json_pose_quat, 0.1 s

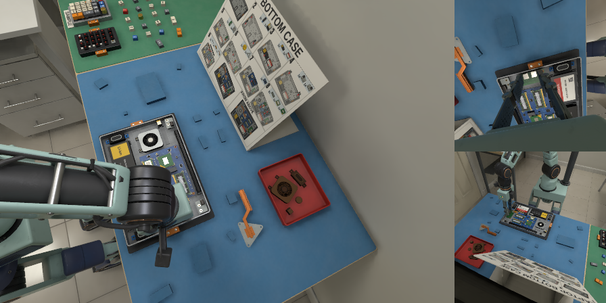R 403 -195 47, 0 -1 -100, -100 7 0, 39. Camera 451 -280 632, 24 30 -92, 89 -45 8
{"arm": {"position": [0.403, -0.195, 0.047], "rotation": [0.004, 0.684, -0.730, 0.004], "gripper": 0.039}}

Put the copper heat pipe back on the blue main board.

{"arm": {"position": [0.404, -0.195, 0.048], "rotation": [0.004, 0.683, -0.730, 0.004]}}
